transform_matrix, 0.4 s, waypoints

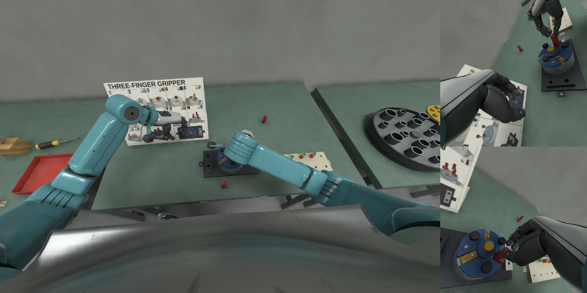R 388 -111 146, 3 0 -100, 86 -50 3, 10, tips 16 34 124, 23 58 125, 7 59 125. L 466 139 172, 0 0 -100, -65 76 0, 30, tips 15 -24 124, 24 -70 125, 6 -69 125. Base. Camera 96 -5 651, 53 -4 -85, -8 -100 0
right matrix: 0.505 0.863 0.033 0.388 0.863 -0.505 0.002 -0.111 0.018 0.028 -0.999 0.146; gripper: 0.010; thumb: 0.016 0.034 0.124; index: 0.023 0.058 0.125; middle: 0.007 0.059 0.125
left matrix: -0.764 -0.645 -0.002 0.466 -0.645 0.764 0.004 0.139 -0.001 0.005 -1.000 0.172; gripper: 0.030; thumb: 0.015 -0.024 0.124; index: 0.024 -0.070 0.125; middle: 0.006 -0.069 0.125
base: 0.000 0.000 0.000

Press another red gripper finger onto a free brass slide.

right matrix: 0.506 0.862 0.031 0.388 0.863 -0.506 0.000 -0.111 0.016 0.026 -1.000 0.149; gripper: 0.005; thumb: 0.015 0.037 0.124; index: 0.023 0.055 0.125; middle: 0.006 0.055 0.125
left matrix: -0.764 -0.645 -0.002 0.466 -0.645 0.764 0.004 0.139 -0.001 0.005 -1.000 0.171; middle: 0.006 -0.070 0.125
